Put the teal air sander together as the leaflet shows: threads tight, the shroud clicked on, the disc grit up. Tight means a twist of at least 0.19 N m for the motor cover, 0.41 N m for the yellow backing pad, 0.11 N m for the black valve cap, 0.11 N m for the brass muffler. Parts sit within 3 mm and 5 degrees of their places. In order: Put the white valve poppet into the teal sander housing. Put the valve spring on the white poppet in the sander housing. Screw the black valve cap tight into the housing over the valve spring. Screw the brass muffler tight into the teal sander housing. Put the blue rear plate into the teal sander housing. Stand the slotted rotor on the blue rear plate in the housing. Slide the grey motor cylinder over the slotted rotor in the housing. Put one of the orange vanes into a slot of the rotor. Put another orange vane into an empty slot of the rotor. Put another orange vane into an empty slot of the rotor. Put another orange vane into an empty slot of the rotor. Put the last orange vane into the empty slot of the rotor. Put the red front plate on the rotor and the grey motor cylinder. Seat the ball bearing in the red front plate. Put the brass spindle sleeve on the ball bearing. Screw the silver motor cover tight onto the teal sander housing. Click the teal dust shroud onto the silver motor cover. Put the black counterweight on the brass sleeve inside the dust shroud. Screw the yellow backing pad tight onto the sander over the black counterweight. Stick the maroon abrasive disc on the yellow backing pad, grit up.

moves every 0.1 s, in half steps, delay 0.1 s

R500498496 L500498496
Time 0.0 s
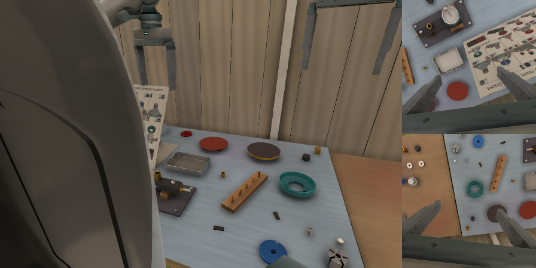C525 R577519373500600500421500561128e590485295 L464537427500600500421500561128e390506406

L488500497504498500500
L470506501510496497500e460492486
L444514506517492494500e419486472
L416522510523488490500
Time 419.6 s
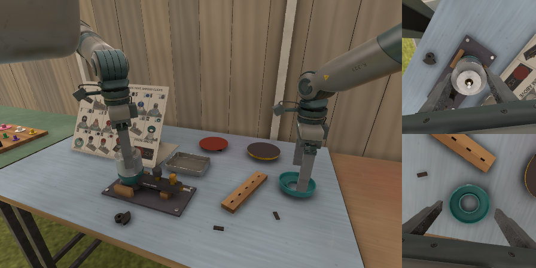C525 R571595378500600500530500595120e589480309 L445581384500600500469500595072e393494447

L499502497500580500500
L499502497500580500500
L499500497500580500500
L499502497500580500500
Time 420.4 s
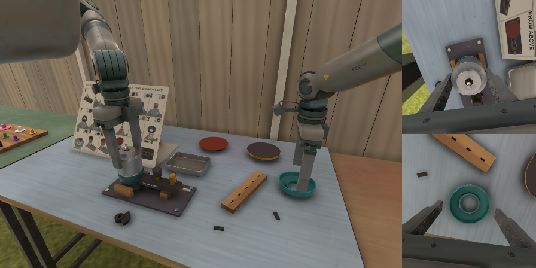C525 R571595378500600500530500595120e589480309 L445581384500600500549500587072e403482449

L499500497500580500500
L499500497500582500500
L499502497500582500500
L499502497500580500500
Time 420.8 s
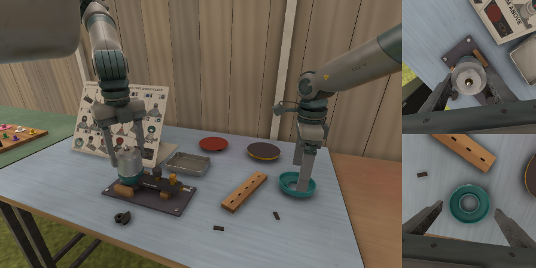C525 R571595378500600500530500595120e589480309 L445581384500600500581500559072e409475449

L499502497500580500500
L499500497500580500500
L499502497500580500500
L499502497500580500500
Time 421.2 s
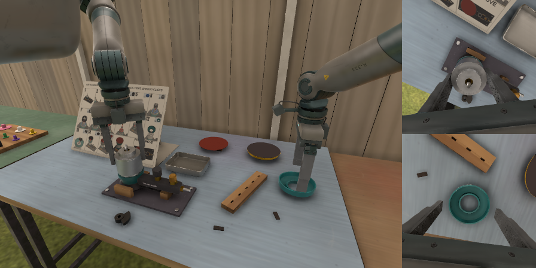C525 R571595378500600500530500595120e589480309 L445581384500600500598500521072e415468448

L499500497500580500500
L499502497500580500500
L499502497500582500500
L499500497500580500500
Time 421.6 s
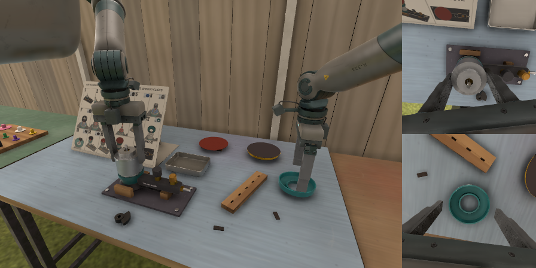C525 R571595378500600500530500595120e589480309 L445581384500600500598500480072e422461446

L499502497500582500500
L499502497500580500500
L499500497500580500500
L499500497500580500500
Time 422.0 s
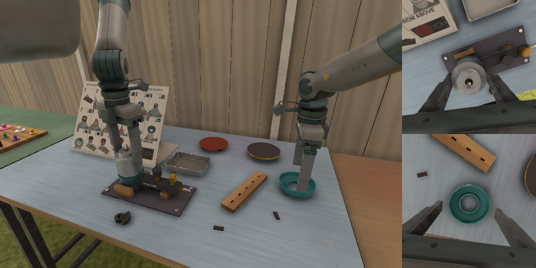C525 R571595378500600500530500595120e589480309 L445581384500600500581500442072e430455442

L499502497500580500500
L499502497500580500500
L499502497500580500500
L499500497500582500500
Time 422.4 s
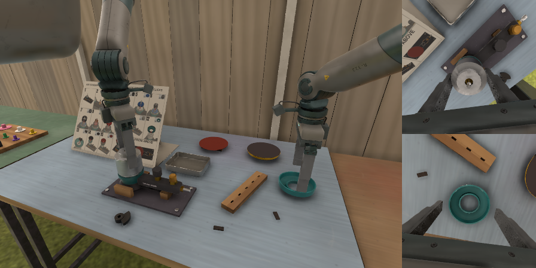C525 R571595378500600500530500595120e589480309 L445581384500600500551500414072e436450438

L499500497500582500500
L499502497500582500500
L499502497500580500500
L499502497500580500500
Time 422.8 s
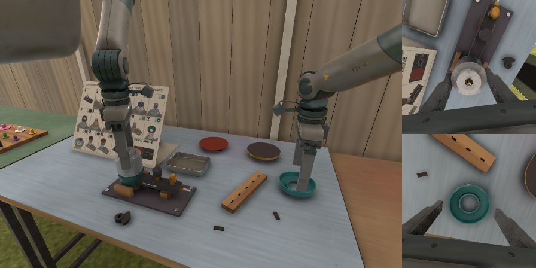C525 R571595378500600500530500595120e589480309 L445581384500600500511500401072e436450437

L499502497500580500500
L499500497500574500500
L499500497500554500500
L499500497500532500500
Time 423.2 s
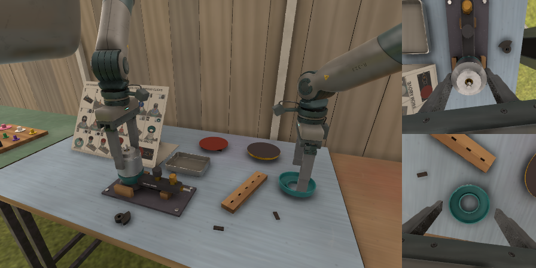C525 R571595378500600500530500595120e589480309 L445581384500600500471500404072e436450437

hold
hold
hold
hold
hold
